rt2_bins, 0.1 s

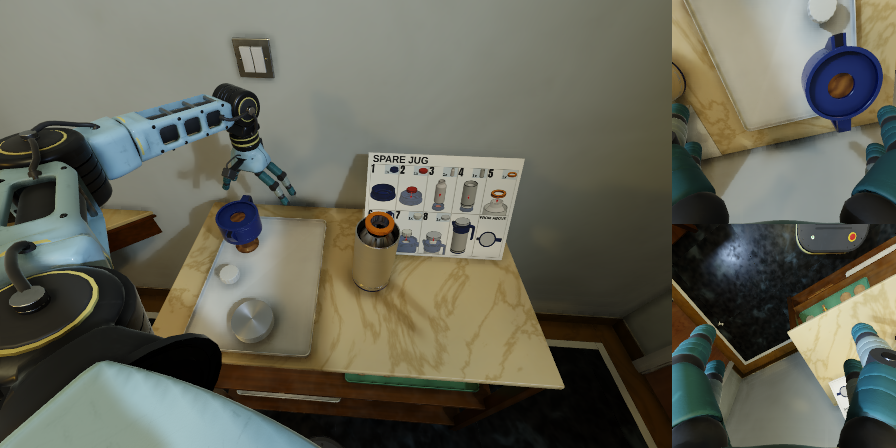R 365 -302 419, 0 0 -100, 0 100 0, 112, tips 19 -66 131, 19 66 131, -19 66 131, -19 -66 131. L 465 510 249, 0 -1 -100, -25 97 -1, 112, tips 18 82 121, 19 -83 121, -19 -82 121, -19 83 121. Base. Head 34 48. Camera 118 45 736, 55 37 -74, 56 -83 0

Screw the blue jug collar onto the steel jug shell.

0 128 128 128 128 128 128 0 128 128 128 128 128 128 128 128 128 128 128 128 124 142 125 129 128 136 0 128 128 128 128 128 128 128 128 128 128 128 128 128 128 128 128 128
